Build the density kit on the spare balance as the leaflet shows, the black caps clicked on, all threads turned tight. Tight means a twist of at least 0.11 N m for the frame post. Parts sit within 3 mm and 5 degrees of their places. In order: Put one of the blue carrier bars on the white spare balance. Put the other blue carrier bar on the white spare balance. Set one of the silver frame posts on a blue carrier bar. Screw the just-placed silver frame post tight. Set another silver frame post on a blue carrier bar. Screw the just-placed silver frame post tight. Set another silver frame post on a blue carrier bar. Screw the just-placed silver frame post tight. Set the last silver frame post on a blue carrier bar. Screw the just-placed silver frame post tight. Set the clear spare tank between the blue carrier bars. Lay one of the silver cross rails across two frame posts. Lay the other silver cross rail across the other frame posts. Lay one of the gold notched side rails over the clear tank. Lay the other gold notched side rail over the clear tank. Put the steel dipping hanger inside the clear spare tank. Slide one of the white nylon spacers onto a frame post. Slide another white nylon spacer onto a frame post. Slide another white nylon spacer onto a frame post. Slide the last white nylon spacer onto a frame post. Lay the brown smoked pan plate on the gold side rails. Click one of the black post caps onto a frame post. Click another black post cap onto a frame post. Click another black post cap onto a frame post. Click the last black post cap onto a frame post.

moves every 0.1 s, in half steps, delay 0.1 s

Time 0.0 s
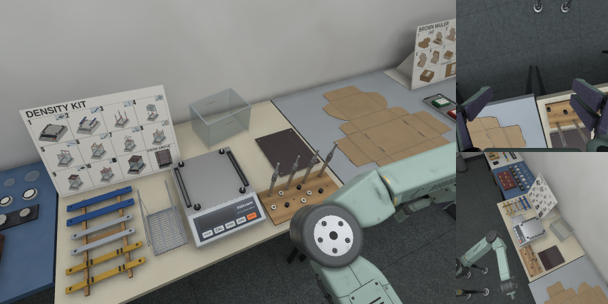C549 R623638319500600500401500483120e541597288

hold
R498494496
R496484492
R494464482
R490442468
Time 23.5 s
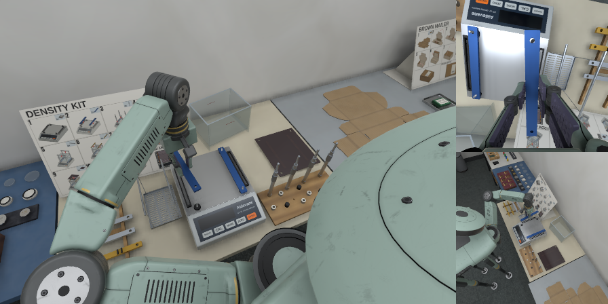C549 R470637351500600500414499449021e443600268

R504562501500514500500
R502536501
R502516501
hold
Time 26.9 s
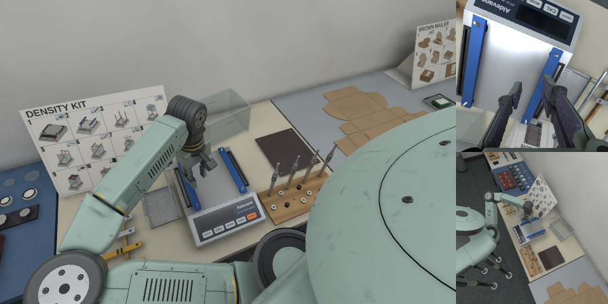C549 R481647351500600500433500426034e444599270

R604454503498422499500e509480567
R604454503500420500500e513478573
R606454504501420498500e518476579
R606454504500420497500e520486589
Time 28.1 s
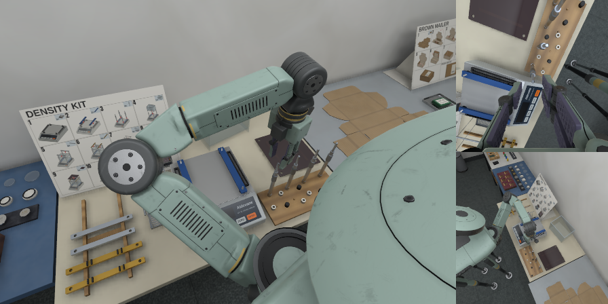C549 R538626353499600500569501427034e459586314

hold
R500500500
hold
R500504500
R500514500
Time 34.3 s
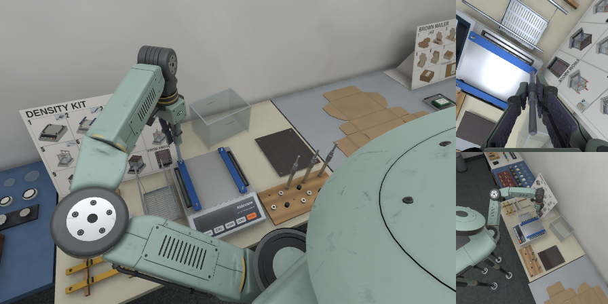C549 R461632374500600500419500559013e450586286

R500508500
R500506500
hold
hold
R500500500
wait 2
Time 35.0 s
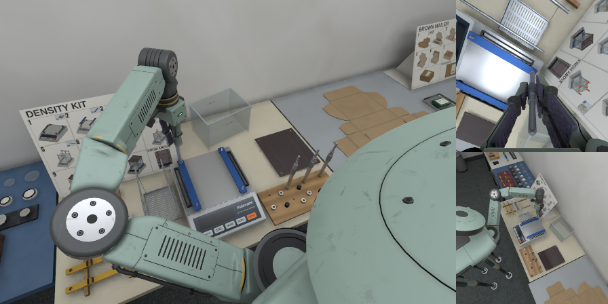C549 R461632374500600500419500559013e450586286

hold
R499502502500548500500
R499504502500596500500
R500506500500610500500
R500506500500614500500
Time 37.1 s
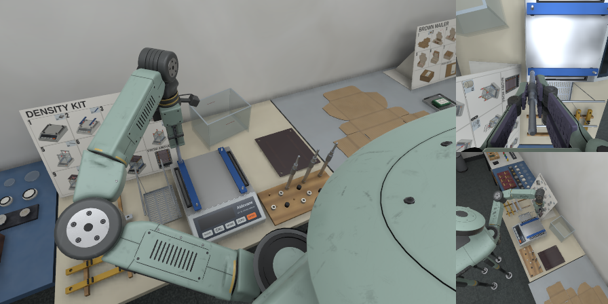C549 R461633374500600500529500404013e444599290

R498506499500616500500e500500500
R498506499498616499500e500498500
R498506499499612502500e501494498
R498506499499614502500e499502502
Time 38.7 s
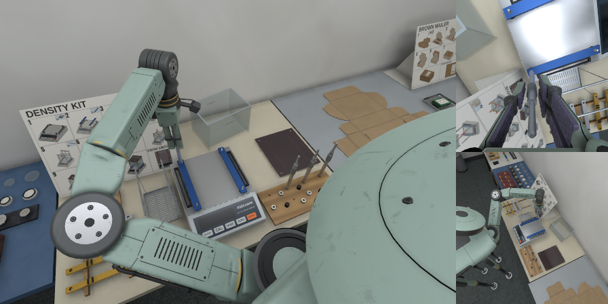C549 R461633374500600500517500402023e448591287

R500500500500384500500e501498498
R500502500500384500500e500502500
R500500500499384502500e502498501
R500500500500382500500e499502502
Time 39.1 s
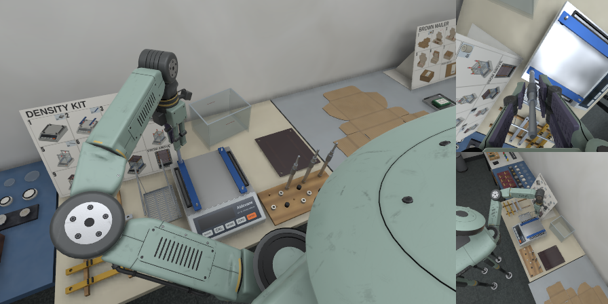C549 R461633374500600500587500451023e448591287

R500500500502382501500e497504500
R500500500500382500500e500502500
R500500500500382500500e502498501
R500500500500382500500e501496498
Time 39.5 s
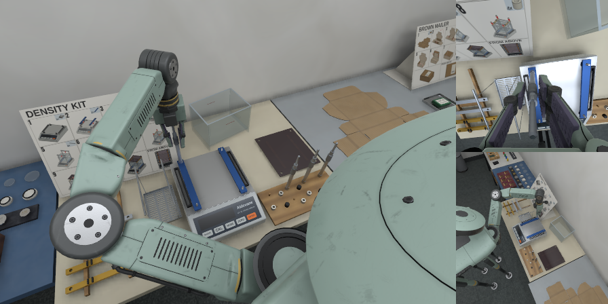C549 R461633374500600500593500536023e447591287

R500500500500382500500e499502502
R500500500500384500500e502498501
R500500500500384500500e500500500
R500500500500384500500e501496498
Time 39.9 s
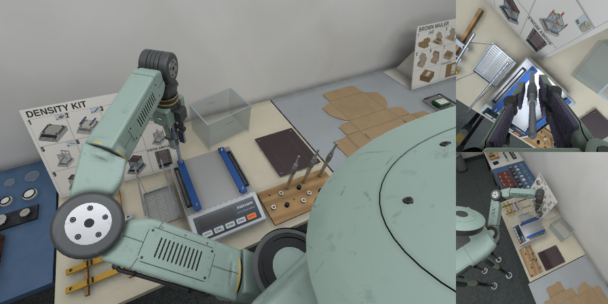C549 R461633374500600500520500598023e448590287

R500500500500384500500e499504502
R500500500499382502500e503494500
R500500500500384500500
R500500500500390500500e507486495
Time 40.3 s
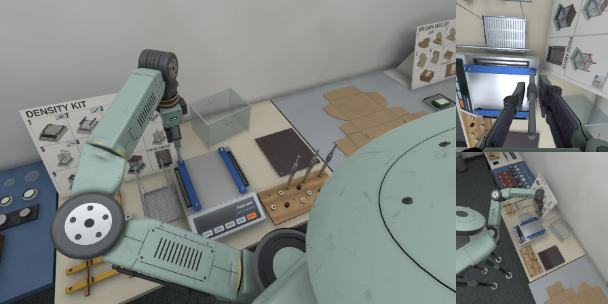C549 R461633374500600500437500578023e449588286

R500500500500432500500e496508502
R500502500500474500500
hold
hold
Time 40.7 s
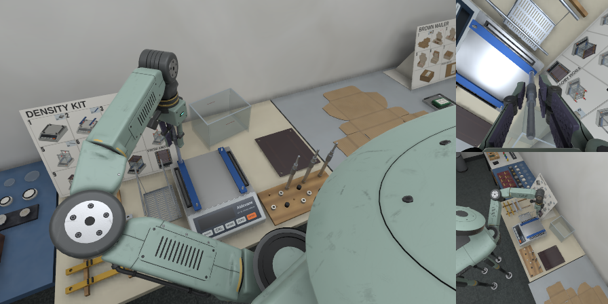C549 R461634374500600500411500545023e448589287

R500498500500550500486
R499500502500600500500
R499502502500618500500
R500500500500616500500e485542516
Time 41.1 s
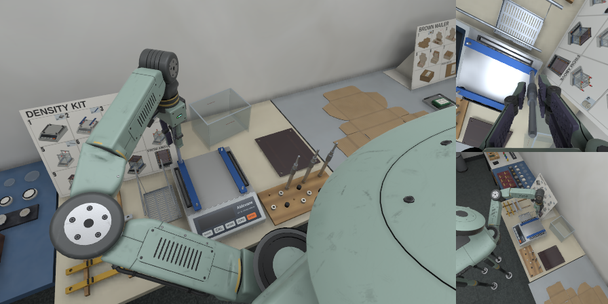C549 R461633374500600500442500581015e446594288

R500500500500616500500
R500500500500618500500e494520508
R500500500500616500494e499504504
R500500500500618500500e501496498
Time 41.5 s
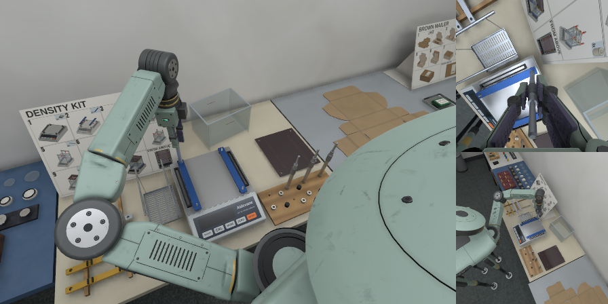C549 R461633374500600500525500597014e444599290

R500500500500620500500e500500500
R500500500500618500500e497508503
R500500500500618500500e500500500
R500500500500616500500e500500500
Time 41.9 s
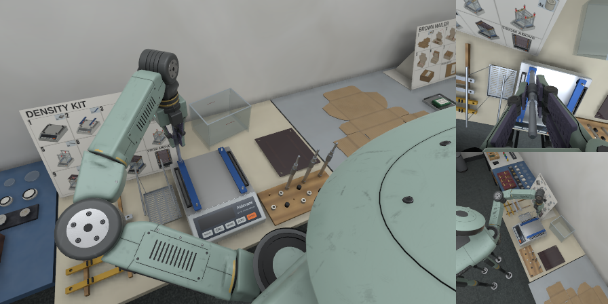C549 R461633374500600500591500542013e444599290

R500500500500618500500e501496498
R500500500498618499500
R500500500500618500500e501496498
R500500500500616500500
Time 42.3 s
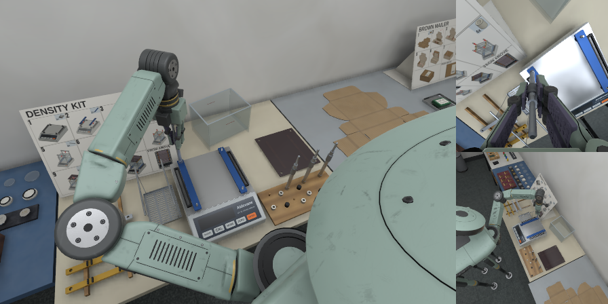C549 R461633374500600500589500455013e444600290

R500500500500616500500e503494497
R500500500500618500500
R501500498500620500500e501496498
R500500500500618500500e500496500
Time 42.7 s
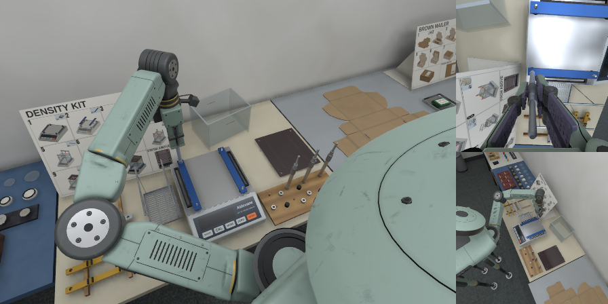C549 R461633374500600500534500406013e444600290

R500500500500616500500e501494498
R500500500499620502500e500500503
R498500499499616502500e500502503
R498500499500616500500e500500500
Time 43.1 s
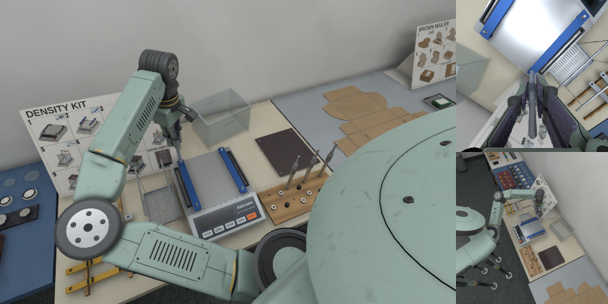C549 R461633375500600500438500422013e444600290

R498500499500616500500
R498500499499600502510
R498500499500520500509
R498500499500430500500
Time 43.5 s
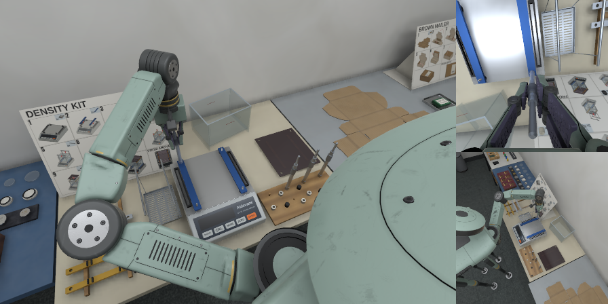C549 R462633374500600500402500483013e443602291

R498500499500388500500e511460486
R498500499500382500500
R500500500500378500500
R500500500500382500500
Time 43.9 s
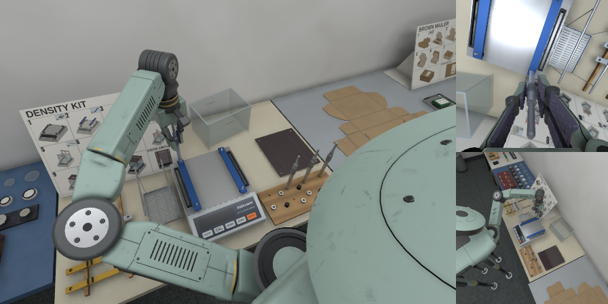C549 R461633374500600500434500425022e445596288

R500500500500384500500e509480495
R500500500500384500500e507488498
R500500500500384500500e502496501
R500498500500382500500e501496498
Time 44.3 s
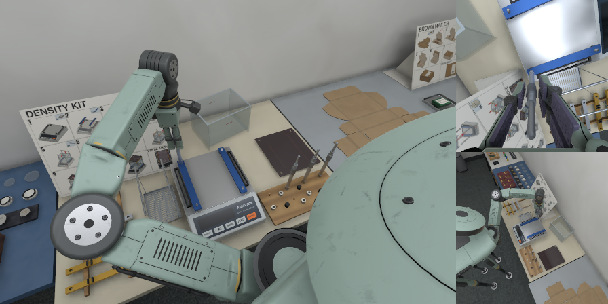C549 R461634374500600500528500404023e447591287

R502500501500382500500e499504502
R500500500500384500500e503496500
R500500500500384500500e500500500
R500500500500382500500e500500500
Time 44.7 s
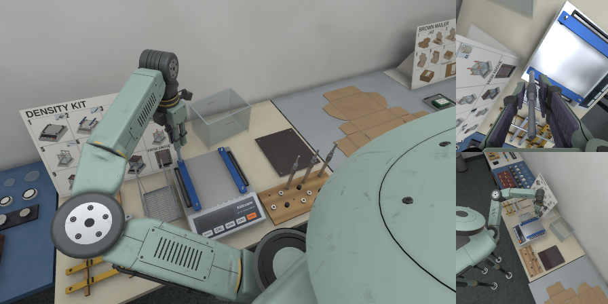C549 R461634374500600500587500450023e448590287

R499502502500382500500e497504500
R500500500500382500500e501496498
R500500500500384500500e501498498
R500500500499384502500e499504502
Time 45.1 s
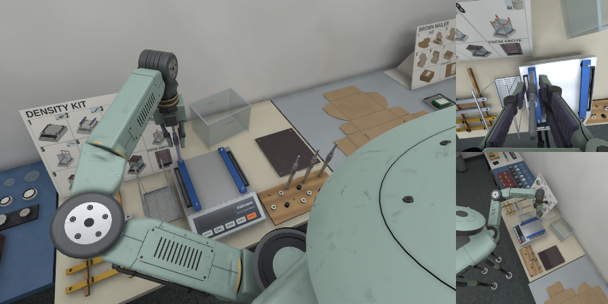C549 R461634374500600500593500537023e448590287

R500500500499384502500e500500500
R500500500500384500500e497504500
R500500500500382500500e501498498
R500500500500384500500e500500500
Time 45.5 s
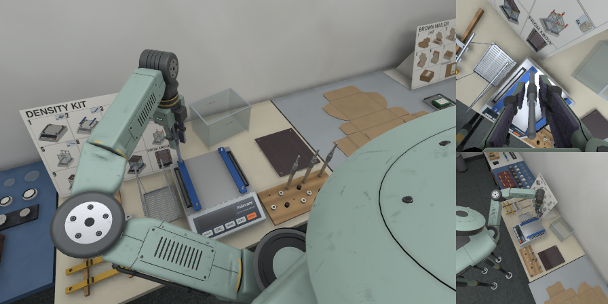C549 R461634374500600500520500598023e448591287

R500500500499384502500e501498498
R500500500500384500500e499502502
R500500500500384500500e504492495
R500500500500390500500
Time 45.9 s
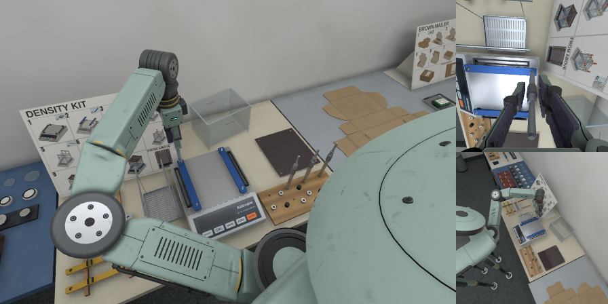C549 R461634374500600500446500584023e448591287

R500498500500434500500
R500498500500476500500
hold
hold
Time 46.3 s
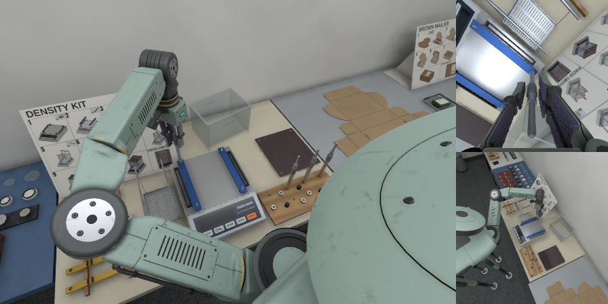C549 R461633374500600500411500545023e450587286

R500500500500550500486
R500500500500600500500
R500502500500616500500e480544512
R500500500500616500500
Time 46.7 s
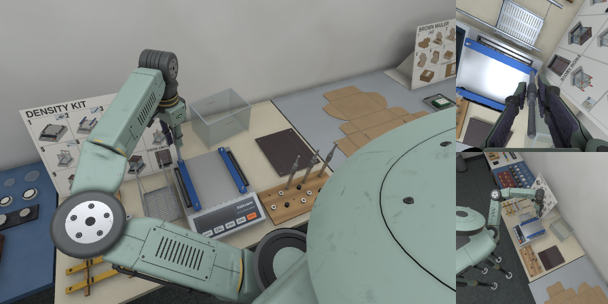C549 R461633374500600500433500575015e448590287

R500500500500616500500
R500500500500616500500
R500500500500618500494e495516506
R500500500500616500500
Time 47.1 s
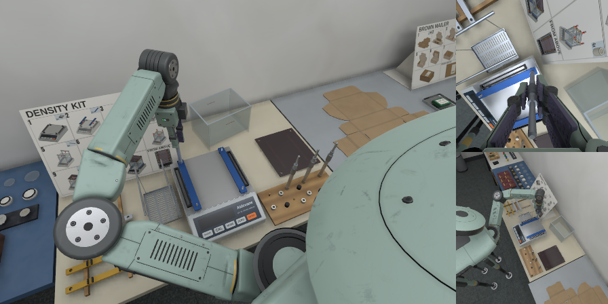C549 R461633374500600500515500599014e445598290

R500500500500618500500e501496498
R500500500500618500500
R500500500500614500500e499502502
R500500500498616499500e501496498
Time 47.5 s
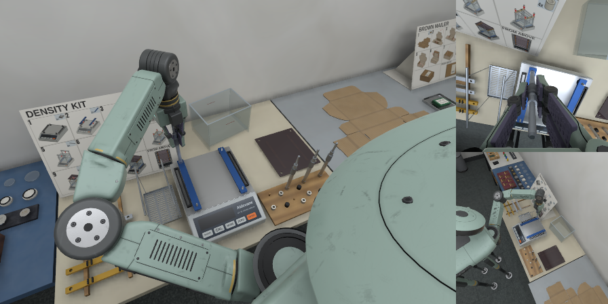C549 R461634374499600500591501542013e444600290

R500500500498620499500e501496498
R500500500500618500500e501498498
R501500498500616500500
R500500500500618500500e500500500
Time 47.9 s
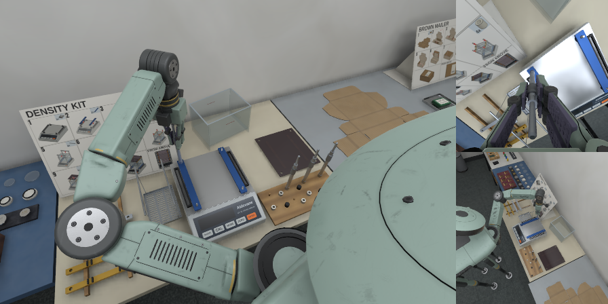C549 R461634374500600500594500466013e444599290

R500500500498618499500e500498500
R501500498500616500500e501494498
R498500499500616500500
R498500499498616499500e502498501
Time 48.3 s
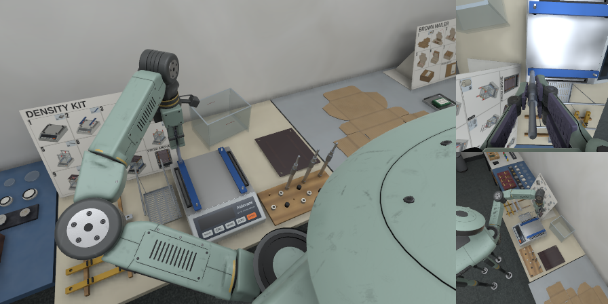C549 R461634374500600500532500405013e444599290

R498500499500618500500e500500500
R498500499500616500500e503492497
R498500499500618500500
R498500499500618500500e500502500
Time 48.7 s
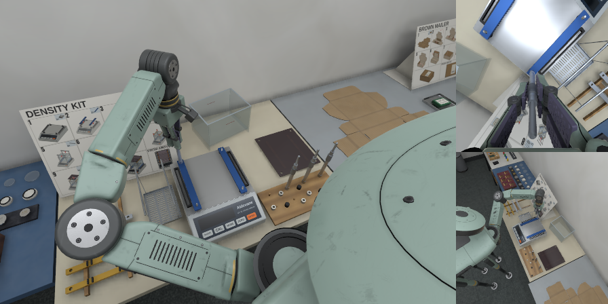C549 R462634374500600500439500421013e444600290

R498500499500618500500e502496501
R498500499500600500510
R498500499500516500509
R500500500500432500500
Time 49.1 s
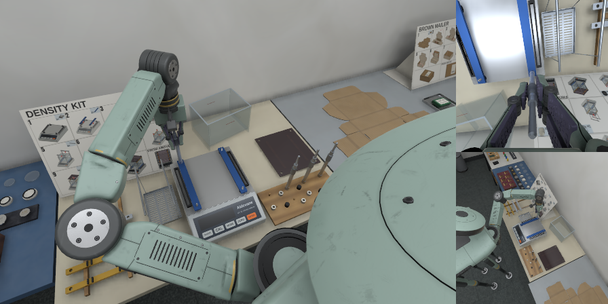C549 R461634374500600500402500482015e444601290

R502500501500390500500
R500500500500382500500e516458487
R500500500500384500500
R500498500500382500500e509476492
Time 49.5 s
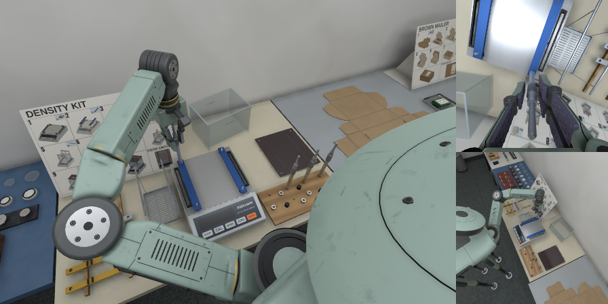C549 R461634374500600500443500418023e447592287

R500500500500382500500e504490498
R500502500500384500500e500498500
R500500500500386500500e501496498
R500498500500384500500e499504502
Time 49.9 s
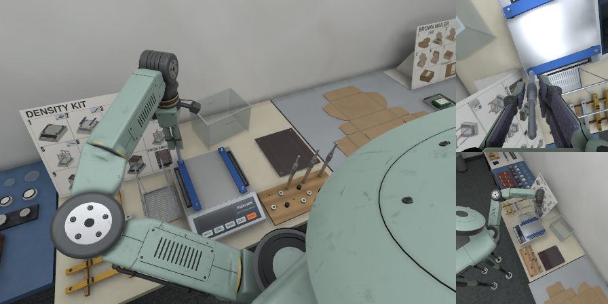C549 R461634374500600500528500404023e447591287

R500500500500384500500e501498498
R500502500500384500500e500500500
R500500500499384502500e500498500
R500500500500384500500e499504502
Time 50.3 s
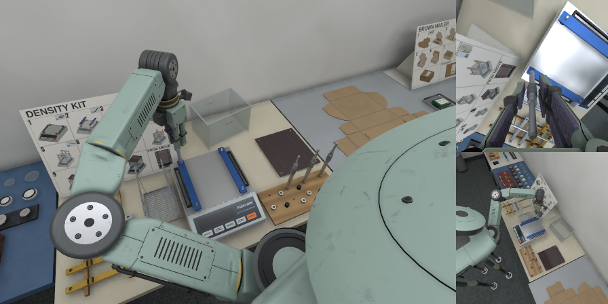C549 R461634374500600500587500451023e447591287

R500500500502382501500e497506500
R500500500500384500500e500502500
R500498500500384500500e502496501
R500500500500382500500e502496501
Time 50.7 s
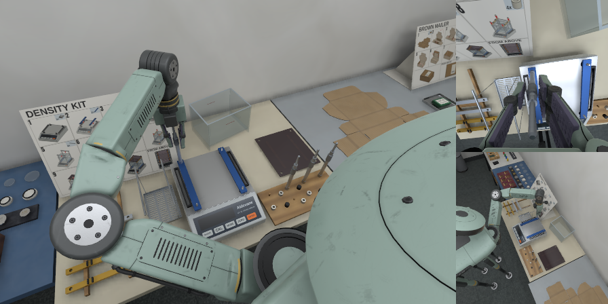C549 R461634374500600500589500546023e447591287

R500500500500382500500e499504502
R500500500500384500500e502498501
R500500500500382500500e500500500
R500500500500382500500e503494500
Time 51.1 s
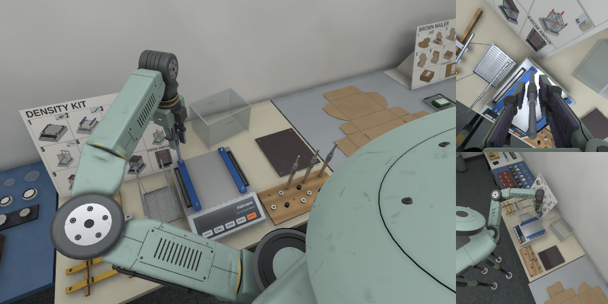C549 R461634374500600500520500598023e447591287

R500502500500382500500e499504502
R500500500499384502500e503494500
R500500500500384500500
R500498500500390500500e512474492
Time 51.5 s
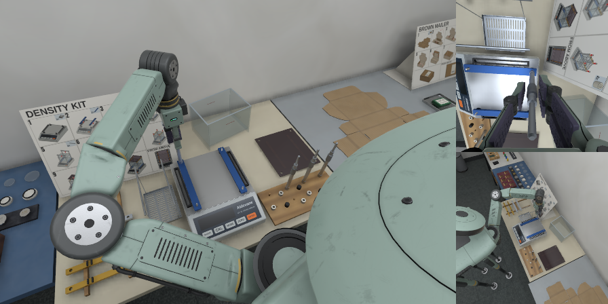C549 R461634374500600500437500578023e449588286

R500498500500432500500
R500500500500478500500
R500500500
hold
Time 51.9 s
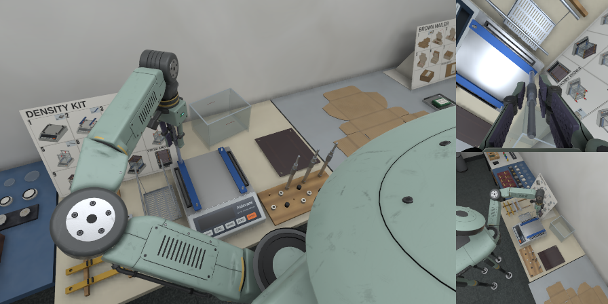C549 R461634374500600500411500545023e450586286

R500500500500508500486
R500500500500550500500
R500500500500594500500e481540510
R500502500500612500500
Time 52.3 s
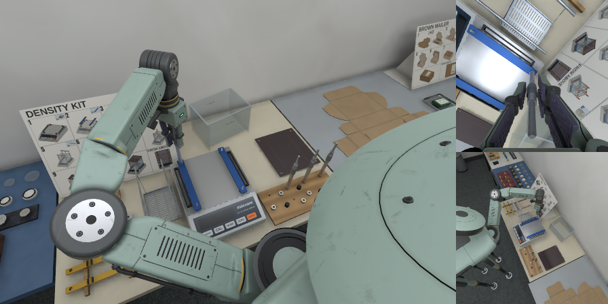C549 R462634374500600500425500567014e448590287

R499502502500618500500
R500502500500616500500
R500502500500616500494
R500502500500618500500e494518508
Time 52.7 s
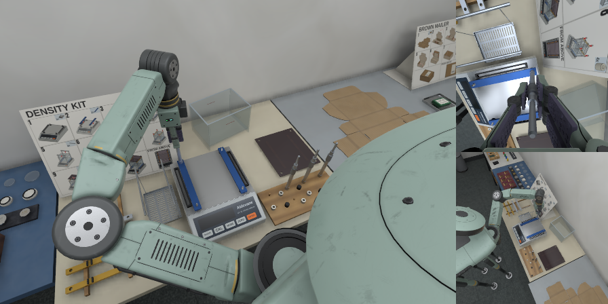C549 R461634374500600500504500600014e444599290

R500502500500616500500e496510505
R500502500500618500500e500498500
R500502500498616499500e500500500
R500502500498618499500e500502503
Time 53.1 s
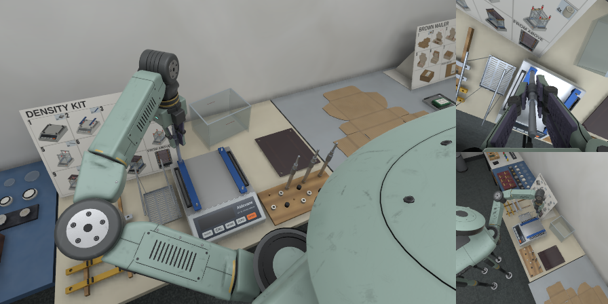C549 R461634374500600500580500560013e444599290

R500502500500616500500e500502500
R500502500500618500500e501498498
R500502500500618500500e500498500
R500502500500618500500e497506503
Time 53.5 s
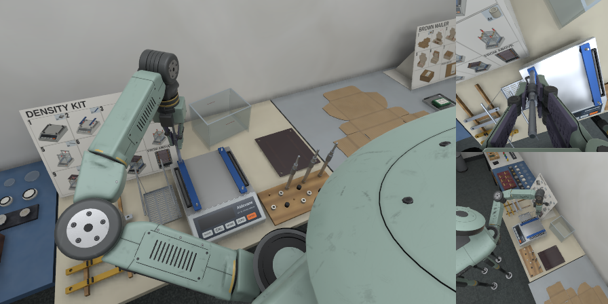C549 R461634374500600500599500487013e444599290

R500502500498616499500e500500500
R500502500498618499500e500502500
R501502498500618500500e501496498
R500502500500616500500
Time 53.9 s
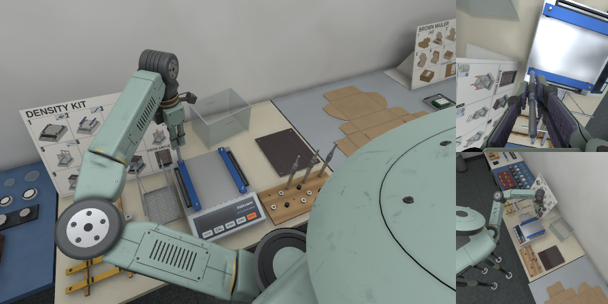C549 R461634374500600500553500415013e444600290

R500502500500618500500e500498500
R498502499500618500500e500500500
R498502499500618500500e503494497
R498502499500618500500e500502500
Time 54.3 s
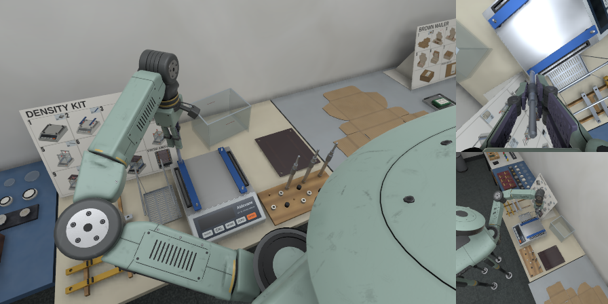C549 R461634374500600500458500409013e444599290

R498502499500620500500e500500500
R498502499499616502500e499502502
R498502499500600500510
R498502499500522500509
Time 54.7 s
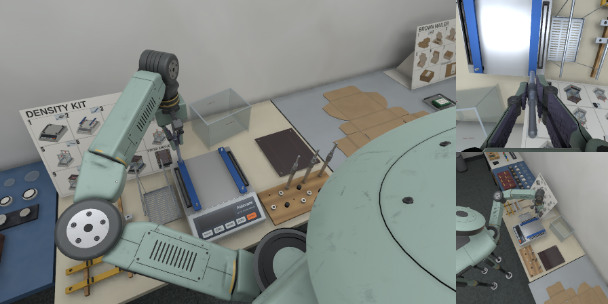C549 R462634374500600500403500474013e444601290

R500502500499438502500
R500498500499396502500e513460490
R500498500500388500500
R500500500500388500500
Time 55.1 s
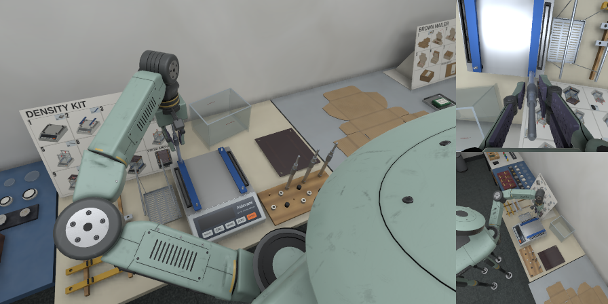C549 R461634374500600500418499443023e445597289

R500500500500388500500
R500498500502390501500e504490495
R500500500502390501500e501500498
R499502502500390500500e500502500
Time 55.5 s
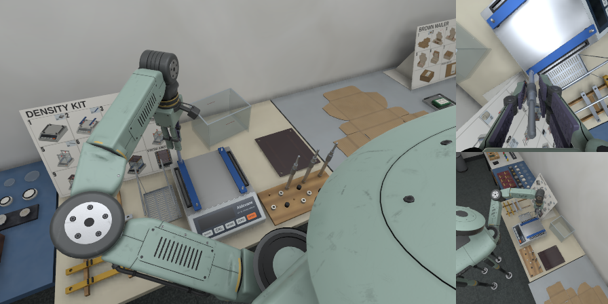C549 R461634374499600500489500401023e447591287

R500500500500390500500e501498498
R502498501500390500500e498502499
R500500500500388500500e501498498
R500500500500390500500e500500497
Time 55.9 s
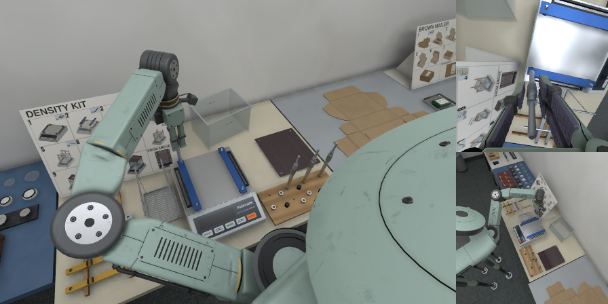C549 R461634374500600500574500433023e448591287

R500500500502390501500e497506500
R500500500502390501500e498502499
R500500500500388500500e500500500
R500500500500388500500e502496501
